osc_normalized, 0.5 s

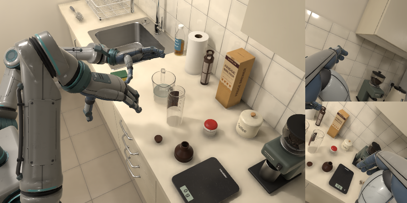R 369 -226 481, 0 0 -100, 98 -20 0, 93, tips 15 -10 122, 21 103 119, 4 105 123, -13 105 119, -28 101 98. L 608 -29 372, 9 -95 -30, -94 3 -35, 93, tips 15 37 105, 21 -131 99, 4 -132 103, -13 -133 100, -32 -124 76. Camera 217 -614 916, 41 58 -71, 81 -58 0

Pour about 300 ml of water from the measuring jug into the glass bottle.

[0.000, 0.000, 0.000, 0.000, 0.000, 0.000, -1.00, 0.000, 0.000, 0.000, 0.000, 0.000, 0.000, 0.000, 0.000, 0.000, 0.000, 0.000, 0.000, 0.000, 0.000, 0.000, 0.403, 0.394, -0.377, -0.428, 0.054, 0.577, -1.00, 0.000, 0.000, 0.000, 0.000, 0.000, 0.000, 0.000, 0.000, 0.000, 0.000, 0.000, 0.000, 0.000, 0.000, 0.000]
